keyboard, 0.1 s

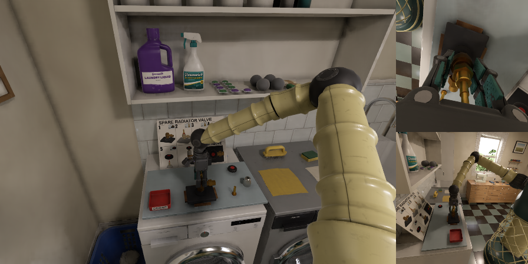R 11 644 682, 1 100 -1, -16 1 99, 42. Camera 760, 0 49 87, 100 0 0

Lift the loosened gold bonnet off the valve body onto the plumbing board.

> f3 x10
